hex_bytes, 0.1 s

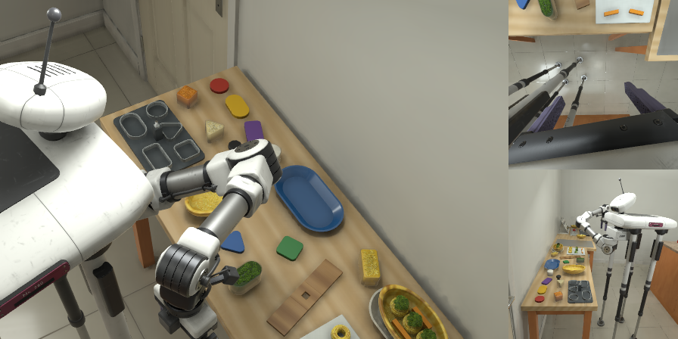R -70 1078 465, 0 100 0, 69 0 -73, 110. Base. Camera 1418, 4 79 61, 100 -5 0

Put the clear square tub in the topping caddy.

8937D182F8008017E3000800800800
